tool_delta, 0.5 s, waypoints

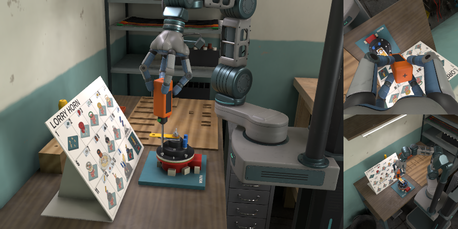R -17 292 966, -15 95 -27, -98 -18 -11, 49, tips 0 -34 156, 34 0 157, 0 34 157, -35 0 157. Base. Camera 582, 1 36 93, 100 -2 0

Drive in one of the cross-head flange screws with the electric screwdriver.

R498499506500500500485t500529487i454501471m499453469r547501469 B500500500
